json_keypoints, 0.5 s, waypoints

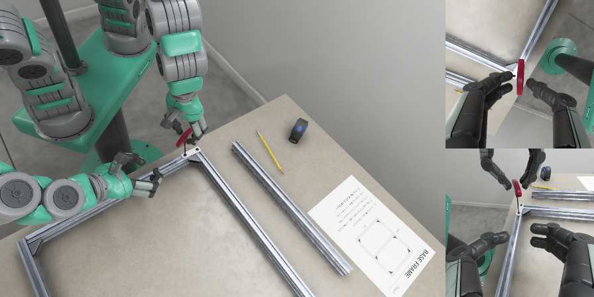R 435 -353 119, 37 78 -50, 90 -43 0, 30, tips 0 -24 129, 12 23 131, -12 23 130. L 482 -241 144, 4 0 -100, -97 22 -4, 22, tips 0 19 145, 12 -19 146, -12 -19 146. Camera 652 -673 786, -9 55 -83, 94 31 11
{"right": {"points": [390.7, -447.0, 179.5, 412.3, -342.6, 119.0, 457.6, -363.9, 119.1], "thumb": [0.0, -23.9, 129.4], "index": [11.5, 23.2, 130.6], "middle": [-11.5, 23.3, 130.3]}, "left": {"points": [477.3, -241.8, 264.4, 461.8, -236.7, 143.7, 502.2, -246.0, 145.2], "thumb": [0.0, 19.3, 145.3], "index": [11.5, -19.2, 146.2], "middle": [-11.5, -19.4, 146.4]}}

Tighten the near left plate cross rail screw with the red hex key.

{"right": {"points": [390.6, -447.1, 179.5, 412.1, -342.6, 119.0, 457.6, -364.0, 119.1], "index": [11.5, 23.3, 130.5], "middle": [-11.5, 23.4, 130.2]}, "left": {"points": [477.3, -241.7, 264.2, 465.3, -237.6, 143.6, 498.4, -245.2, 144.9], "thumb": [0.0, 15.4, 145.6], "index": [11.5, -15.4, 146.3], "middle": [-11.5, -14.9, 146.7]}}
